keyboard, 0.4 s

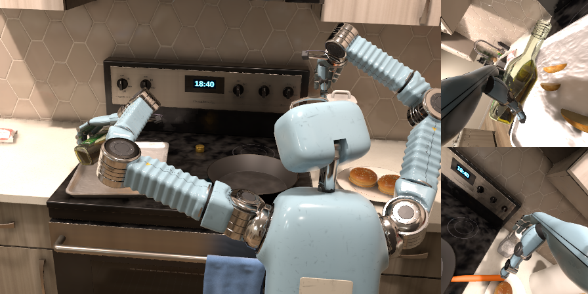R 321 417 1452, 0 100 0, 8 0 100, 108, tips 16 23 126, 25 155 127, 7 155 127, -11 156 122, -28 156 103. L -360 613 1398, -19 95 -25, 82 1 -57, 69, tips 16 -38 128, 24 -122 128, 6 -124 128, -11 -128 122, -28 -125 106. Camera 707, 1 39 92, 100 -3 0

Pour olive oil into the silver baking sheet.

L> a2 f1 s3 k5 j3 x15
